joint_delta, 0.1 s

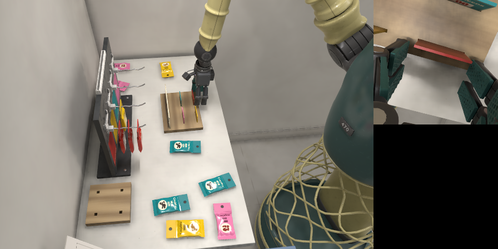R joints 144 22 -22 129 -18 -7 -4, 510 -469 43, 7 -1 -100, -15 -99 0, 74. Torso joints 606. Base. Camera 836 439 951, -19 -63 -75, -96 28 0

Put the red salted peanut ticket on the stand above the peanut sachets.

R500500500499500499500483 B500500500
